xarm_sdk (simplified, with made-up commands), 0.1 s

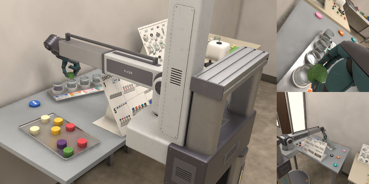R 797 -159 121, -1 1 -100, -32 -95 -1, 34, tips 16 20 122, 24 70 123, 6 68 122, -8 28 65, -17 31 56. Base. Camera -549 1120 914, 51 -74 -44, -80 -59 6
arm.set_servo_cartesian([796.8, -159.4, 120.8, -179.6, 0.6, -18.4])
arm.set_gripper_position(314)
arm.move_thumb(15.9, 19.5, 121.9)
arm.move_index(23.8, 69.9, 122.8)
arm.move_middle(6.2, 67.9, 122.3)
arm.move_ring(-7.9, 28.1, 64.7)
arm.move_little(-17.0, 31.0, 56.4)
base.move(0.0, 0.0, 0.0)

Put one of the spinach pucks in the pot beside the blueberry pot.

arm.set_servo_cartesian([805.1, -171.6, 104.6, -179.8, 0.2, -18.3])
arm.set_gripper_position(182)
arm.move_thumb(17.0, 32.0, 119.1)
arm.move_index(22.8, 62.2, 121.4)
arm.move_middle(6.1, 63.6, 121.5)
arm.move_ring(-8.0, 28.1, 63.7)
arm.move_little(-16.5, 31.0, 57.4)
base.move(0.0, 0.1, 0.0)
